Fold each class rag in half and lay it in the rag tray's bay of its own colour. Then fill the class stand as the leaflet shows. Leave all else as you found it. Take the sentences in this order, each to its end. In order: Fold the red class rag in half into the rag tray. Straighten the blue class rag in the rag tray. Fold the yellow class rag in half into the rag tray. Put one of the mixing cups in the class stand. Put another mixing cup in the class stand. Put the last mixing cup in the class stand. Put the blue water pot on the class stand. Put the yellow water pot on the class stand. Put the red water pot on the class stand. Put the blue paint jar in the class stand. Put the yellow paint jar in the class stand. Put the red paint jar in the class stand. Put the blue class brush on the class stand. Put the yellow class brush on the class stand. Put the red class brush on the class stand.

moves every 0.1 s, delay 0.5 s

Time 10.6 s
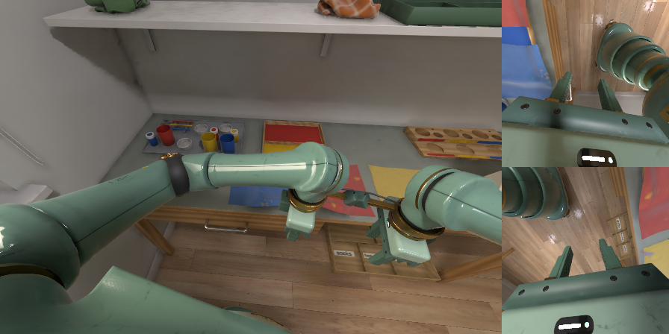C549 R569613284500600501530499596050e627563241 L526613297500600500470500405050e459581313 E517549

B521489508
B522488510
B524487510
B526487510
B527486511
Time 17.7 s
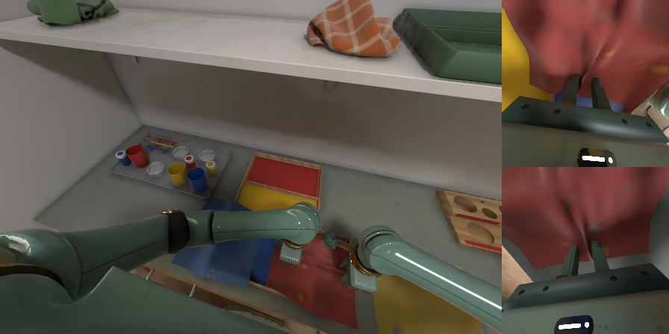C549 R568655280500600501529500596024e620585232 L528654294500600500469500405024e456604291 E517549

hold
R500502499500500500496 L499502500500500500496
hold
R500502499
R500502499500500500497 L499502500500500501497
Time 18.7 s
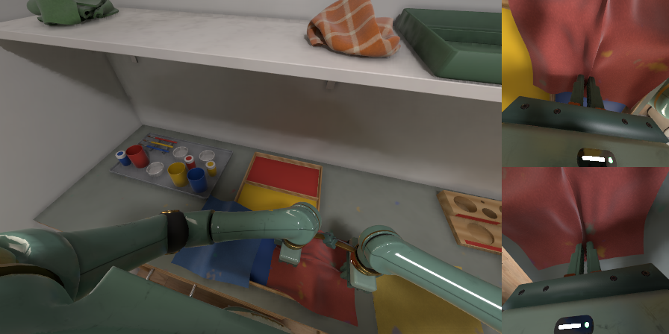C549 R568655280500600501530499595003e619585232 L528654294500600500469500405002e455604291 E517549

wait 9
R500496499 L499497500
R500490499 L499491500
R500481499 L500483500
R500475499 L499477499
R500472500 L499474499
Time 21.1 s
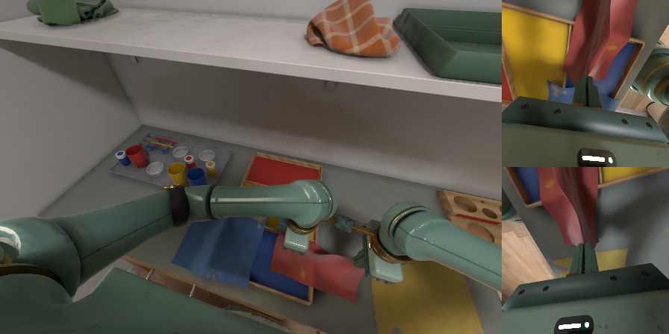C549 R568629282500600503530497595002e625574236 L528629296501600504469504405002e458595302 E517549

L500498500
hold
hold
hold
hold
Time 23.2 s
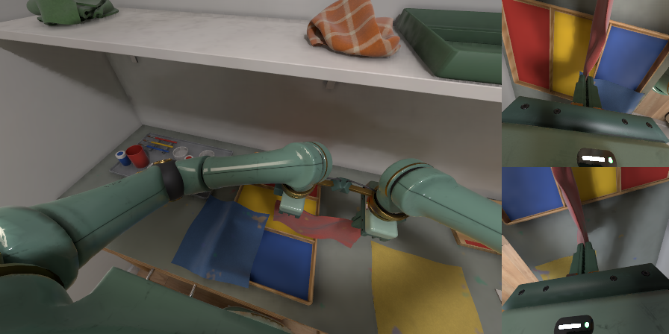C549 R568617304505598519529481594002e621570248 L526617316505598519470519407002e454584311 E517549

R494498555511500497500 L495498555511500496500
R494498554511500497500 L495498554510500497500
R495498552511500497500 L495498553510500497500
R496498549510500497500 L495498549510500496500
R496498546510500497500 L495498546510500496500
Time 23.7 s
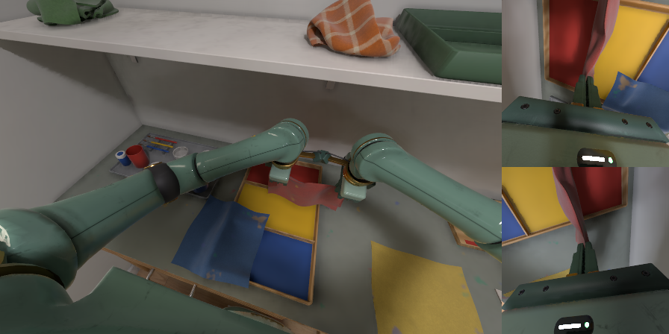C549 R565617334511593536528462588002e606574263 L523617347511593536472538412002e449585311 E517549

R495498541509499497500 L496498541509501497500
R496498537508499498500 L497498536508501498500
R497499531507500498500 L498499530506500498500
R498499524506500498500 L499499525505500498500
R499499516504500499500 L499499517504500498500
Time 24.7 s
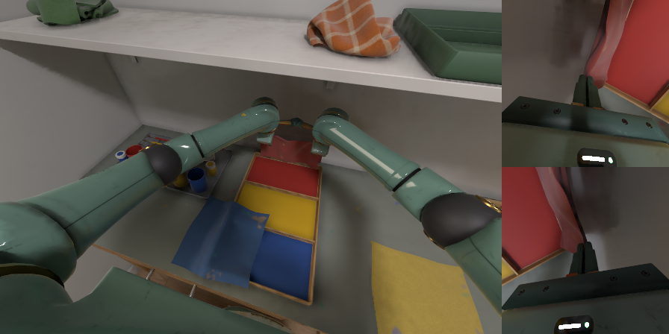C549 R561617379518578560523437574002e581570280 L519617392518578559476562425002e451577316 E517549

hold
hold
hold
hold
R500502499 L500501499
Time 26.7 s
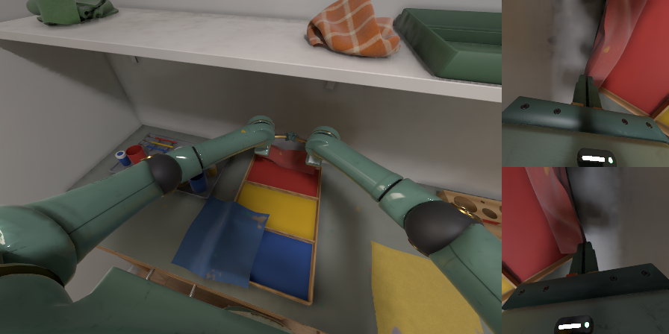C549 R559630378518577561523437574002e577575279 L517629390519577561476564426002e450582313 E517549

R495511484495500501500 L495513484495500501500
R496513484496500502500 L495513485496500501500
R496514484496500502500 L495515484496500502500
R495515484496500501500 L496515483495500502500
R495515484495500501500 L496515484495500501500
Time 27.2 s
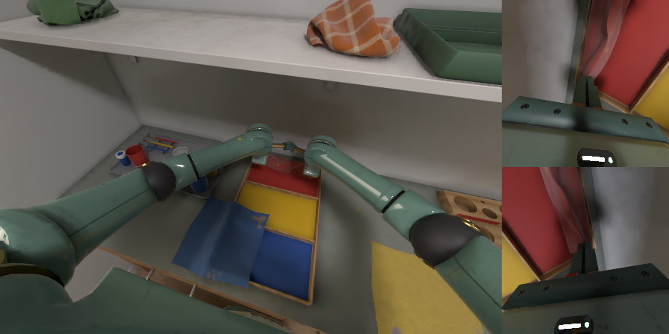C549 R556636368516583554525444579002e581579276 L515635381516583554475556421002e446586311 E517549

R495514485495500501500 L495515486496500501500
R495513486496500501500 L496513487497500501500
R496511488497500501500 L496511488497500501500
R498508492498500501500 L497507492497500501500
R498505495 L498505495
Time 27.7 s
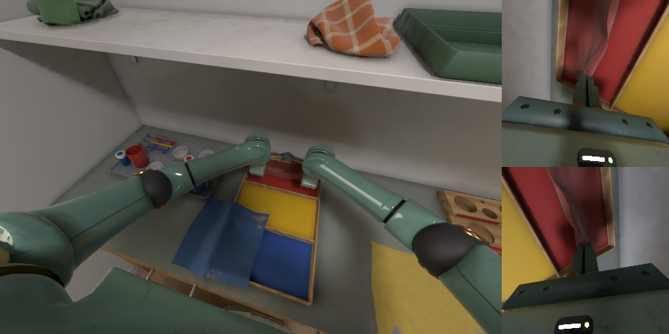C549 R554644360514587547526451583002e582583273 L512643372514588546473548417002e443590308 E517549

R499502497499500500500
hold
L500499499
hold
hold
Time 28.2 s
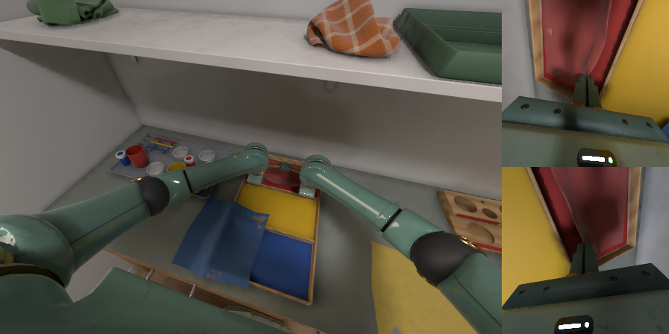C549 R552650353512590541527457586002e582586270 L510650366512591540473542414002e442592306 E517549

R500500500500500500514 L500500500500500500515
R500500500500500500505 L500500500500500500505
R500499499500500500496 L500499499500500500504
R500499499
hold
hold
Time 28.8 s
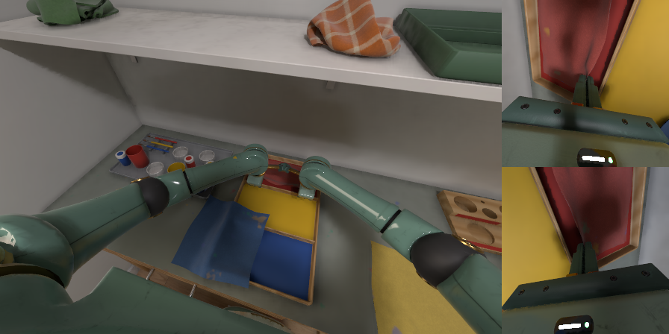C549 R551651353512591541527458586005e582586270 L510650365512591540473542414002e442593306 E517549

R500500500500500500504 L500500500500500500504
hold
hold
hold
R499498499 L500498500
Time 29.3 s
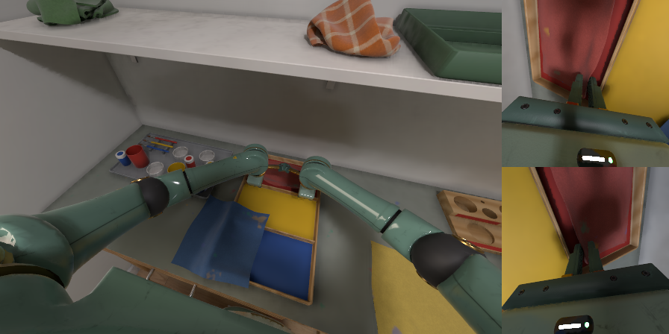C549 R551651353512591541527458586012e582586270 L510650365512591540473542414012e441593306 E517549

R499494499 L500494500
R500489499 L499489499
R500484499 L499484498
R500482498 L499482498
R499482498 L499482499e495493505
R498484497 L498484497500500500504
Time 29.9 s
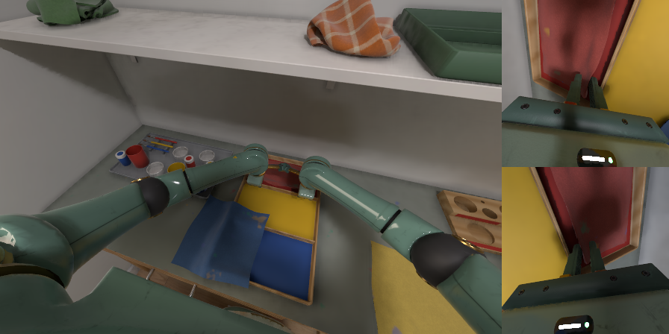C549 R551650352512591541527458586016e582586270 L510649365512591540472542414016e441592306 E517549

R496487494499500500500 L495488493499500500500
R491490489498500501503 L491491489497500501500
R484492484497500501500 L485492484496500502500
R478493478495500501504 L479492479495500502503
R473492473493500502500 L473492474494500502500
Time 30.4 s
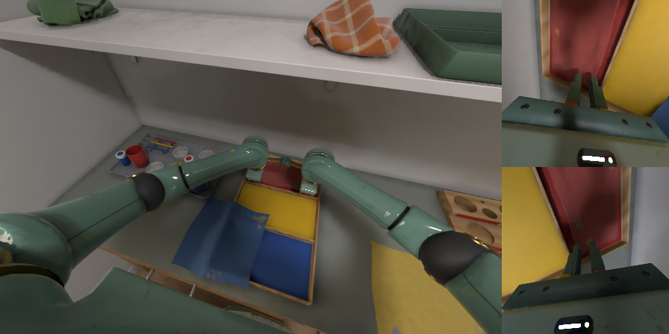C549 R551641352512591541527458586016e585584270 L509641364512591541473542414020e439590308 E517549

R469492469492500502504e493501503 L468493469493500502504
R465493466492500502500e490501504 L465494466491500502500
R462493464491500503504 L463495464490500503504
R460494463490500503500 L461494463490500503500
R460495462490500503504 L461495462490500503504
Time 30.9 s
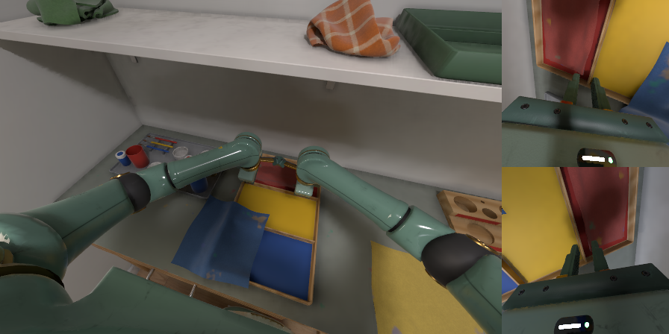C549 R543637343510593535528463589023e585585270 L502636356510593535472536411023e432590307 E517549

R461496463490500503500 L462495463490500504500
R462496464491500503504 L463496464491500504504
R464496467491500502500 L465496467491500503500
R468496470492500502500 L468496470491500502500
R473497474493500502500 L472496474493500502500
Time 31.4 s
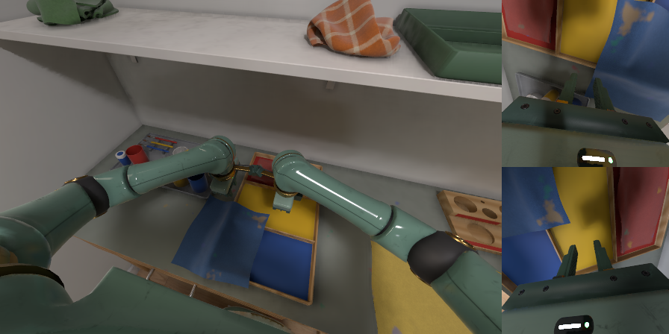C549 R524633325506598521529479593035e580586271 L482633337507598520470521407035e413587302 E517549

R478497479494500502503 L478497479494500502503
R485498485 L485499485495500502500
R491499491498500501500 L491499491
R496499496
hold
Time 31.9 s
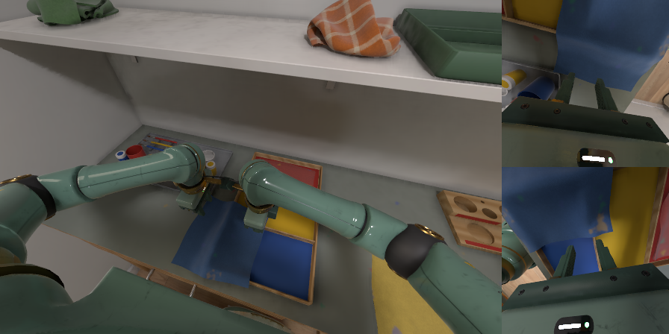C549 R505631307501600506530494595039e570586274 L464631320502600505469506405039e395579296 E517549

R500500500
hold
R500502500 L500502499
R500509499e497509494 L500510499
R499519498 L501521499
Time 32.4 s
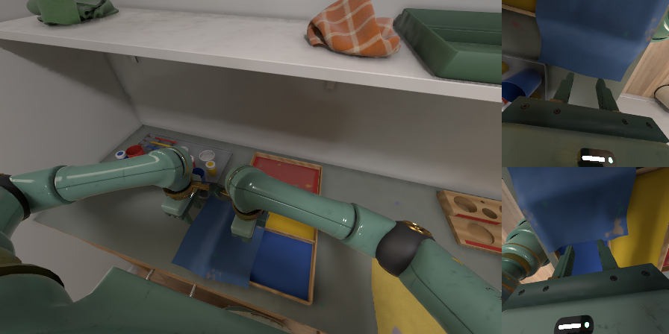C549 R499631302500600501530499595042e566585275 L458630314500600500469500405042e389574293 E517549

R498529497 L502532499
R498534497 L501537499
R499532496 L500534499
R500527497 L500528498
R500519499 L500520499
R500513500 L501513499
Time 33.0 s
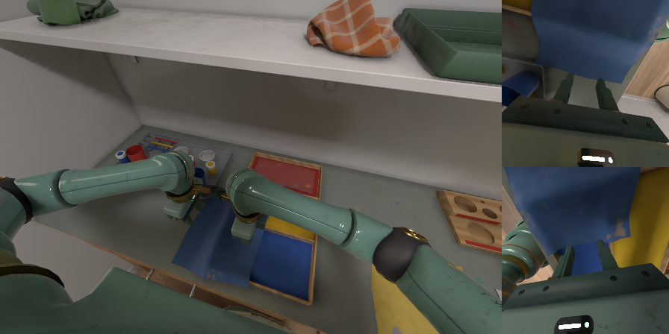C549 R499635301500600501530500595042e565589273 L458635314500600500469500405042e389577292 E517549

R500510499 L500509500
R500508499 L500507500
R500505500 L500505500
R500503500 L500503500
hold
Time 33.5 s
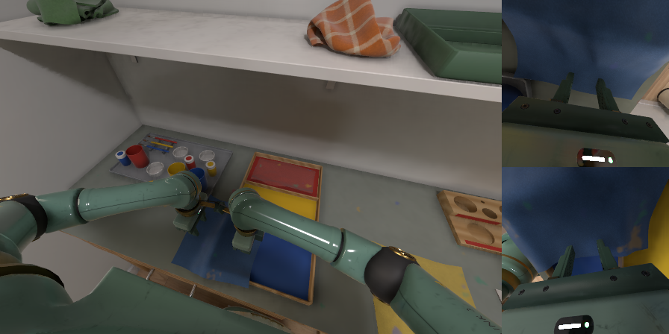C549 R498650300500600500530500595042e563595267 L458651314500600500469500405042e392584288 E517549

hold
hold
R500502500500500500497 L500501500500500500497
L500501500500500500496
hold
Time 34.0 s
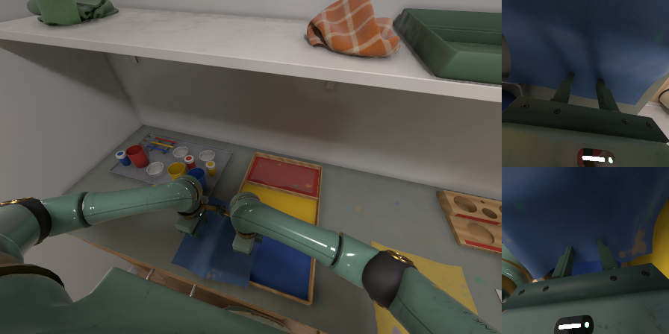C549 R498654300500600501530499596042e562597266 L458655314500600500469500405042e392585287 E517549

hold
R500502500500500500497 L500501500500500500497
R500502500500500500497
R501502500500500500492 L500501500500500500494
hold
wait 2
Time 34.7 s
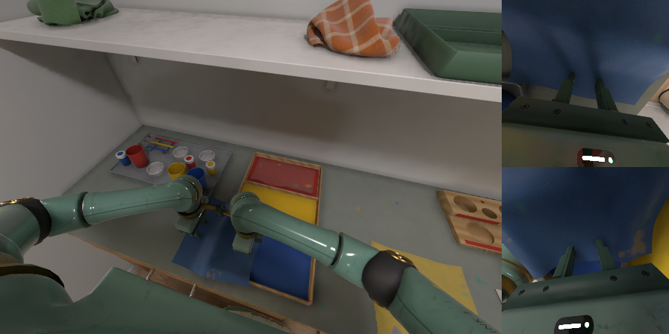C549 R498654300500600501530500596040e562597266 L458655314500600500469500405038e392585287 E517549

R501502500500500500494 L500501500500500500493
hold
hold
hold
R501502499500500500492 L500501500500500500492
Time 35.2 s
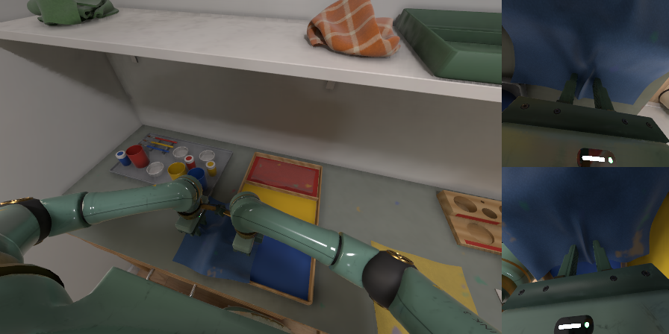C549 R498654300499600501529500596029e562597266 L458655314500600500469500405030e392585287 E517549

hold
hold
hold
R500502500500500499495 L500501500500500500494
hold
hold
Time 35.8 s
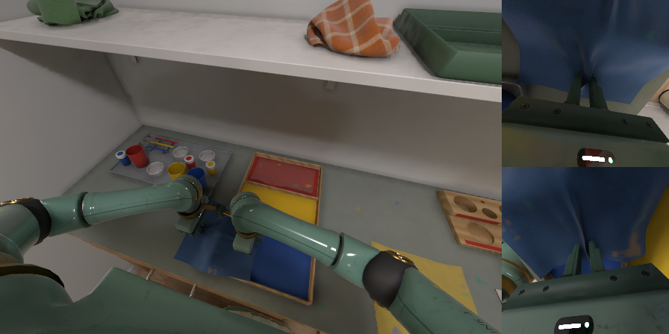C549 R498654300499600501529500596015e562597266 L458655314500600500469500405016e392585287 E517549

R501502500500500500496 L500501499500500500497
hold
R501502499500501500504 L500501500499500500503
R501502499500501500495 L500501500499500500495
hold
hold
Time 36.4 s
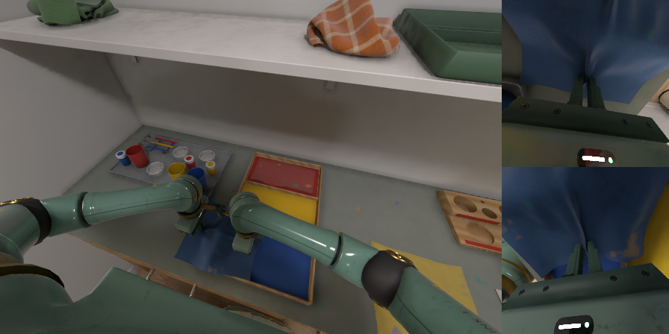C549 R498654300500600501529499596004e562597266 L458655314500600500470500405005e392585287 E517549

hold
hold
hold
hold
hold
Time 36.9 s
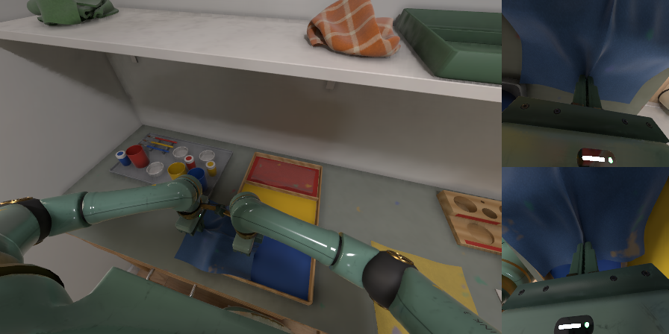C549 R498654300499600501530499595002e562597266 L458655314500600500469500405002e392585287 E517549

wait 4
R501497500 L500496500
R501492500 L500489500
R500483500 L500481500
R500476499 L500475499
R500474499 L500472499e496491504
R500473500 L500471500
R500471500 L500470500
R501469501e502486511 L501468500501500500500
R502467501 L501466500
R503465501501500499500 L502464500501500500500
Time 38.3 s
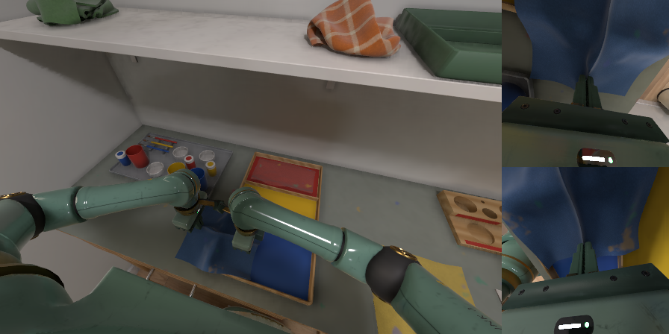C549 R498646300499600501530499595002e564593269 L458646314500600500470500405002e390581289 E517549

R503466502502500499500 L502466501501500500500
R504470503502500499500 L502470501502500500500
R505477503502500499500 L503478501502500500500
R506484503502500499500 L505485501502500499500
R512492503503500499500e509497500 L511493501503500499500
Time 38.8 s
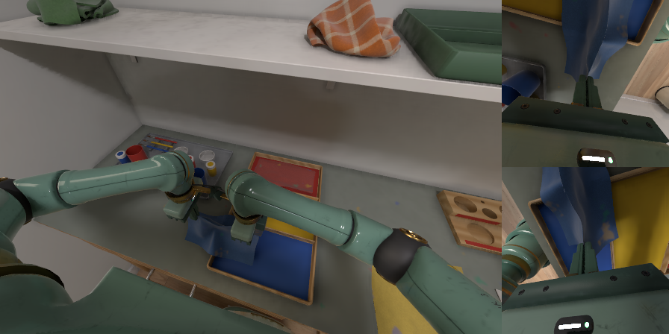C549 R499631300499600501530499595002e565587274 L458630314500600501470501405002e389575292 E517549

R519498503505500499500 L518498501505500499500
R529501503507500498500 L529500502507500498500
R538501503508500497500 L537500504508500497500
R544500504508500497500e536504486 L543500505509500497500e538520517
R545500504508500497500e536506482 L546500505509500497500e542520517
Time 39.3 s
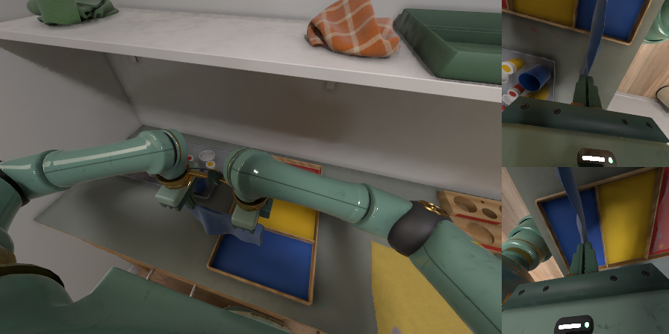C549 R501617302501600505530495595002e569576281 L460616315501600505470505405002e389569297 E517549

R543500504508500497500e534506480 L544499504509500497500e541516515
R538500503508500497500 L539499504508500497500
R528500502506500497500 L529499502506500498500
R519501501503500498500 L519499501504500498500
R509500501502500499500 L509500501
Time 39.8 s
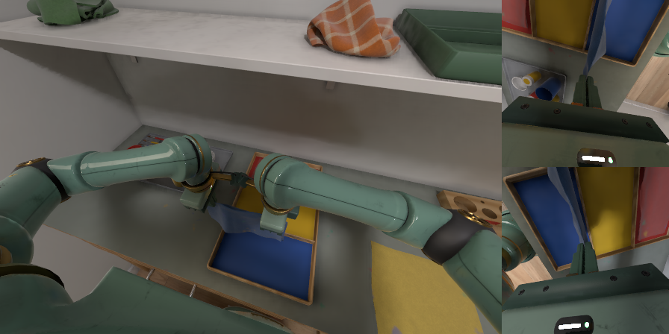C549 R518616304504598518530482594002e584578276 L476616317505598517470518406002e403576304 E517549

hold
hold
hold
L500499499
hold
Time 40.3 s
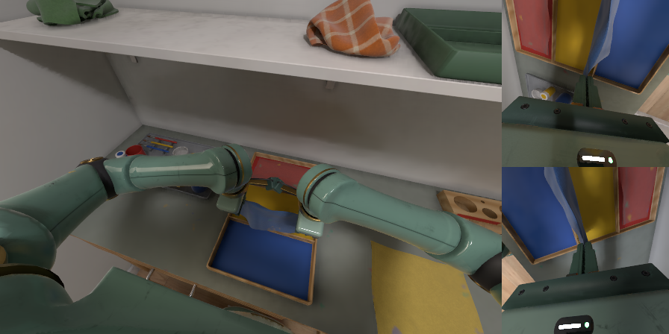C549 R536617306508595529528470591002e598580267 L494616318509595529471530409002e420581310 E517549

hold
R500502499 L500502499
R500505499499500500500 L500505499
R499509498498500501500 L499509497499500501500
R498512496498500501500 L498512496498500501500
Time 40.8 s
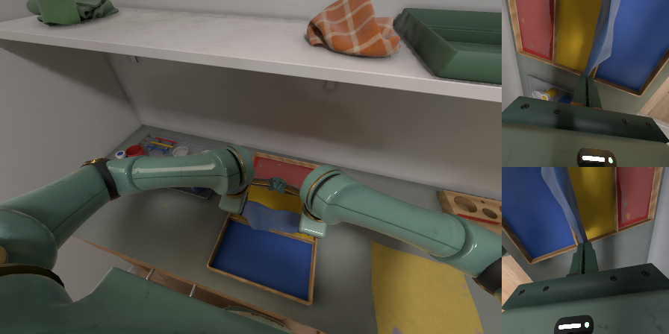C549 R537616306509595530528469591002e598580266 L495616318509595529471531409002e421582310 E517549

R499515496498500501500 L499515496497500501500
R499516495498500501500 L499516495497500501500
R499515495498500501500 L499515494497500500500
R498514494497500501500e497511492 L498514493497500500500
R498513492497500500500 L497513492498500501500
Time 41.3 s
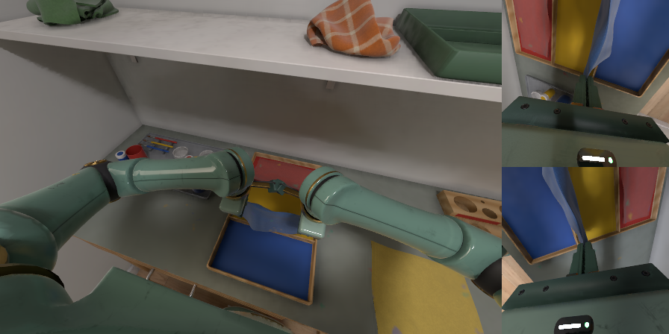C549 R536619305508596528528470591002e598581265 L495618318508595529471530409002e421583309 E517549

R497512489498500500500 L497513490498500501500e499509492
R495511486498500501500 L497512487497500501500e498509491
R494510483497500501500 L495511484497500501500
R494510482497500501500 L494510481497500501500
R495511481497500501500 L494511481497500501500
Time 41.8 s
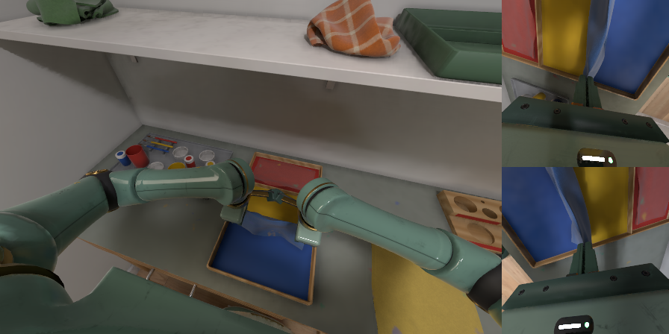C549 R536627303506597524529475592002e597587261 L495626315507597523471524407002e420587306 E517549

R495511482497500501500 L495511482497500501500
R495511482497500501500 L495511482
R495512483497500501500 L495512483498500500500
R495514483497500501500 L494513483497500501500
R495515483 L494514483497500501500
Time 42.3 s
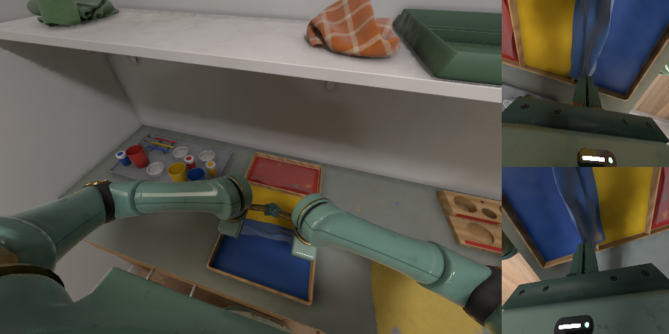C549 R533634295505598519529480594002e596591258 L492633308505598518470519406002e418591302 E517549

R495515483498500501500 L495515483
R495515483497500501500 L495515483498500500500
R495515483 L495514484498500501500
R496513485498500500500 L495513486498500501500
R496511488e497509490 L496512487
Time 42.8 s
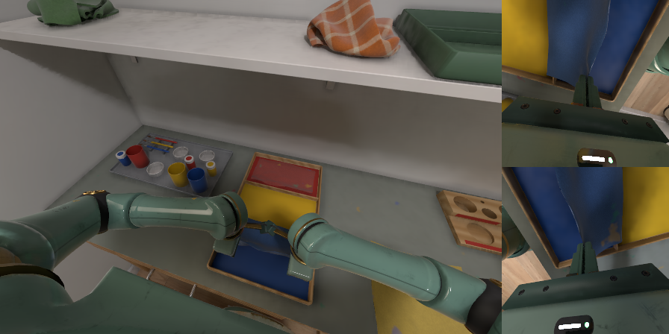C549 R530640286504599514530486594002e596595254 L489640298504599514470514406002e416594297 E517549

R497508492499500501500 L497509491499500500500
R498505494 L498505494499500500500
R499502497
hold
hold
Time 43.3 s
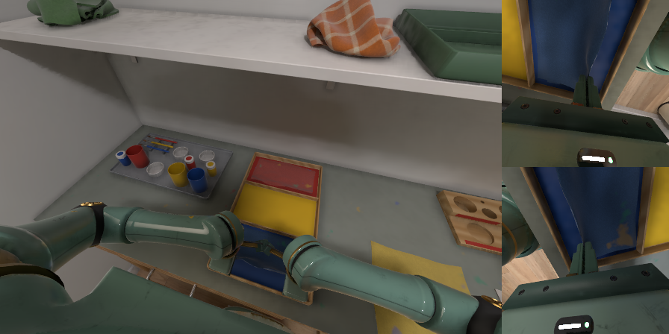C549 R528649276503599510530490595002e594600247 L486649289503600509470510405002e413598291 E517549

hold
hold
R500500500500500500515 L500500500500500500514
R500500500500500500505 L500500500500500500505
R500500499500500500507 L500500500500500500496
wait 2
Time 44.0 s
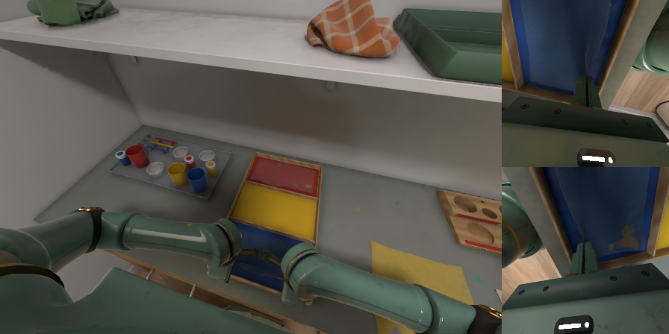C549 R527651274502600509530491595002e594601246 L486651287503600508470509405002e412599290 E517549

hold
R500499500500500500504 L500499499500500500504
hold
hold
L500500500
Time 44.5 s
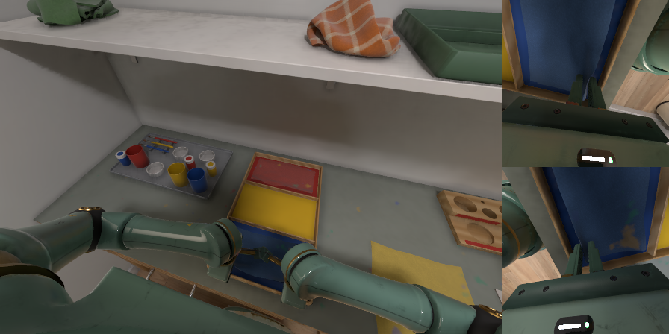C549 R527651274502600509530491595013e594601246 L486651287503600508470509405012e412599290 E517549

R500498500 L500498500
R500494499 L499494500
R499488499 L499488499
R499483498 L500483498
R499481498 L500482498
R500483499 L500482498
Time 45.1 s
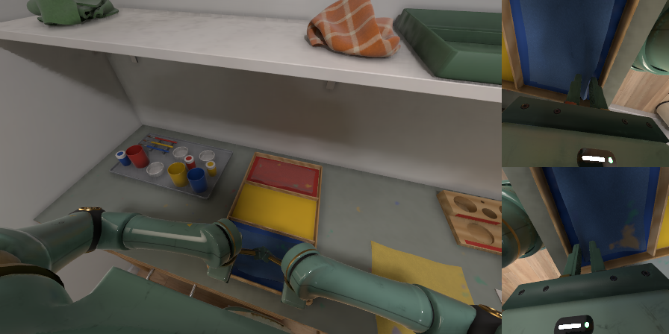C549 R527651274502600509530491595017e594601246 L486651287503600508470509405016e412599290 E517549

R502485500 L502485499500500501504
R506488500 L506488500
R513490501499500500503 L514490501499500500500
R521490503 L522490502e525502510
R529490504498500500506 L530490504499500501503e534502512
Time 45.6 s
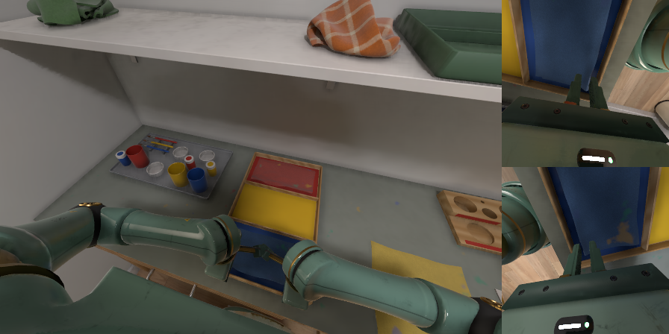C549 R527644274502600509530491595017e594599249 L486644286503600509470509405016e413597292 E517549

R535491505 L536490505498500501500
R540492506498500500505 L542491506498500500504
R543492506e530485476 L546491505499500500500
R545492507499500501504 L548491505499500500504
R547493506498500501500 L549492506498500500500e548495502
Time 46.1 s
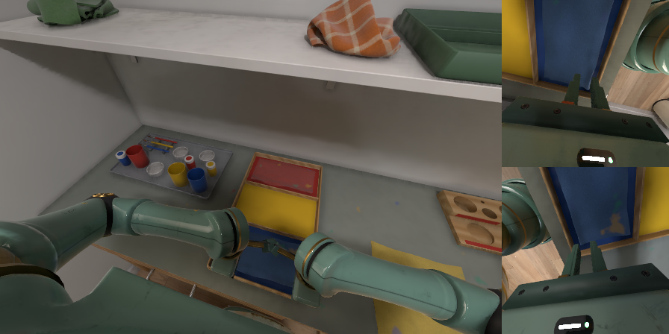C549 R532638274502600509530491595020e600594250 L491637287502600508470508405020e421596297 E517549

R548493506498500500504 L549492507498500500504e547495497
R547492507498500500500 L549493507e546494495
R544493506498500500503 L546493507499500499504e543493492
R541495505 L543494506498500500500e539493490
R536495505499500500503 L538495505
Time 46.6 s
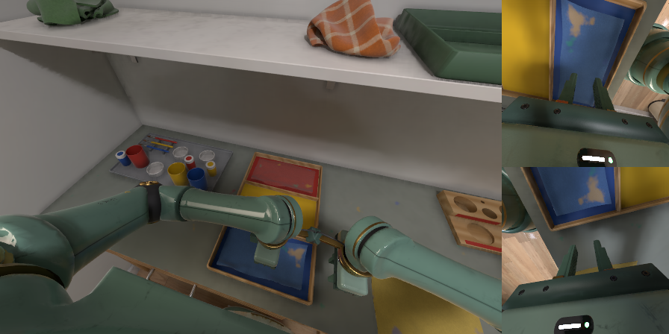C549 R554633278501600506530495595032e616586239 L514633290501600505470505405031e445594304 E517549

R531496504 L532496504
R524497503 L524497503500500499503
R516498502499500500500 L516498502
R508499501 L508499502
R503499501
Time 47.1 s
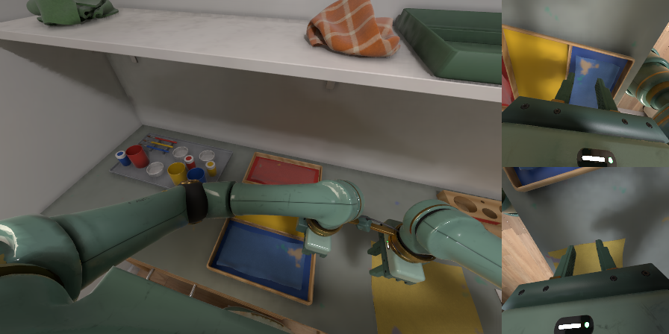C549 R581629281500600502530498596042e628573225 L542629294499600500470500405039e474589300 E517549

L500500501500500499500
hold
hold
B500498500
B499493500
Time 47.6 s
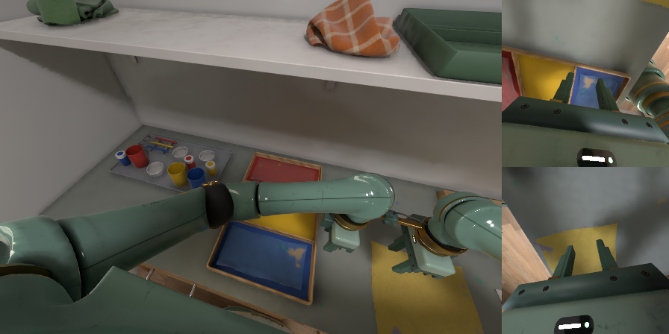C549 R590628283499600500529500596042e630570222 L552628295499600500470500405042e481586298 E517549

B497485500
B495478500
B493471500
B492466499
B491462499
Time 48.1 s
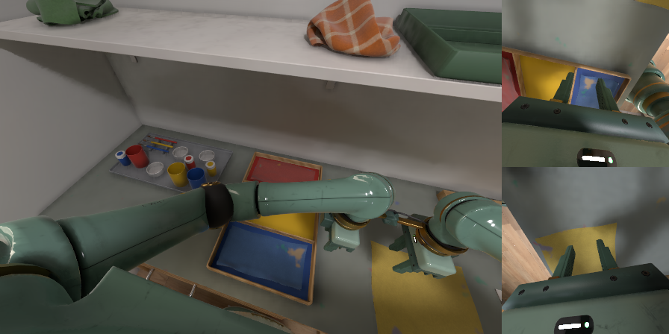C549 R591628283500600500529500596042e630570222 L552628295500600500470500405042e481586298 E517549

B491459500
B491458500
B491459499
B491461499
B492465500
